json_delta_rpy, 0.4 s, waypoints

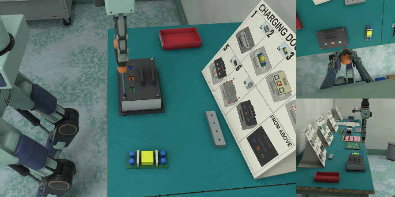R 419 -124 242, 0 -1 -100, 13 -99 1, 31. Base. Camera 435 -707 687, 6 67 -74, 100 -8 0

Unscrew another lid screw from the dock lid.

{"arm": {"position": {"x": -1.4, "y": -1.5, "z": 0.8}, "rotation": {"roll": 0.4, "pitch": -0.8, "yaw": -54.2}, "grip": 0.00}, "base": {"forward": 0.2, "left": 0.0, "turn_left": 0.0}}
